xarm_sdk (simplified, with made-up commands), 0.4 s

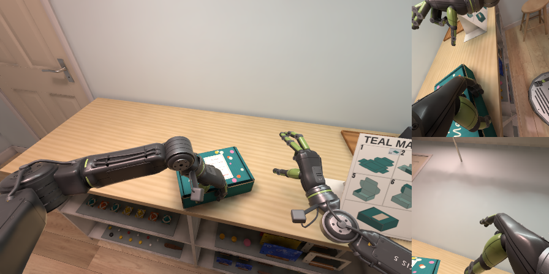R 490 -231 1042, 84 36 -40, 48 -15 87, 96, tips 15 -12 123, 23 105 125, 6 106 125, -10 40 66, -21 39 59. L 409 -9 926, -6 16 -98, -31 93 17, 51, tips 15 -14 124, 24 -80 125, 6 -80 125, -10 -40 66, -22 -39 60. Base. Head 0 41. Camera 107 -2 1447, 75 0 -66, 0 -100 0
right.set_servo_cartesian([489.7, -230.7, 1042.4, 114.9, -17.3, 105.1])
right.set_gripper_position(850)
right.move_thumb(14.6, -12.1, 122.9)
right.move_index(23.5, 104.6, 124.7)
right.move_middle(6.1, 106.2, 125.1)
right.move_ring(-9.9, 40.2, 66.1)
right.move_little(-21.0, 38.7, 59.1)
left.set_servo_cartesian([408.5, -9.1, 925.9, 170.0, -0.2, -161.3])
left.set_gripper_position(452)
left.move_thumb(15.1, -13.7, 124.4)
left.move_index(24.0, -79.8, 125.1)
left.move_middle(6.1, -79.7, 125.0)
left.move_ring(-10.0, -40.2, 66.2)
left.move_little(-21.6, -39.3, 59.9)
base.move(0.0, 0.0, 0.0)
head.move(0.0, 41.2)

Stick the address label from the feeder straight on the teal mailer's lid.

right.set_servo_cartesian([489.7, -230.8, 1042.2, 114.9, -17.3, 105.1])
right.move_thumb(14.6, -11.9, 123.3)
right.move_index(23.8, 105.8, 124.4)
right.move_middle(6.0, 105.7, 125.3)
right.move_ring(-10.0, 40.2, 65.4)
right.move_little(-21.6, 38.9, 58.3)
left.set_servo_cartesian([428.9, -4.3, 925.8, 170.0, -0.1, -161.3])
left.set_gripper_position(453)
left.move_thumb(15.1, -14.2, 123.6)
left.move_index(23.2, -79.7, 124.4)
left.move_middle(6.0, -80.0, 125.0)
left.move_ring(-9.8, -40.4, 65.8)
left.move_little(-21.5, -39.3, 59.1)
base.move(0.0, 0.1, 0.0)
head.move(0.1, 41.3)
